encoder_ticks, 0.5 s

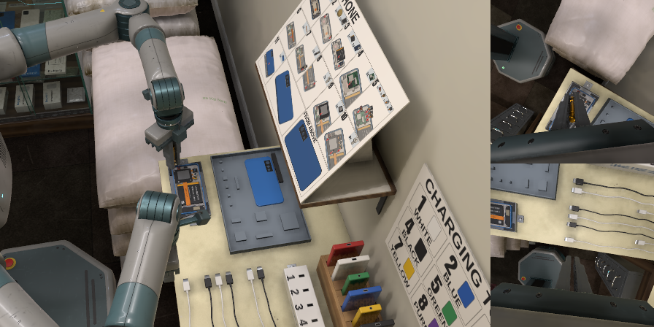R joints 92 58 -83 128 -85 96 -110, 472 -286 112, 0 0 -100, 0 -100 0, 8. L joints 85 27 -84 113 87 -95 -147, 528 70 61, 0 0 -100, 79 61 0, 10. Torso joints 629. Base. Camera 474 -846 1219, 17 59 -79, 98 -21 5
3091,2713,1099,3503,1086,3136,795,8,3017,2352,1089,3332,3040,968,379,10,629,0,0,2048

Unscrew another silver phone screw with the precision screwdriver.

3092,2713,1099,3503,1086,3136,794,9,3007,2352,1099,3331,3035,960,1152,0,629,0,0,2048
